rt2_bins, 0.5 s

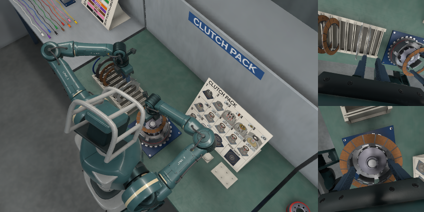R 299 119 1013, -1 12 -99, 100 7 0, 86. L 304 354 1096, 0 -8 -100, 7 -99 8, 24. Base. Camera -36 -442 2328, 27 40 -88, 82 -58 -1

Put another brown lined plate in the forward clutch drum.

0 128 124 104 108 128 128 49 128 133 102 140 128 128 199 128 128 128
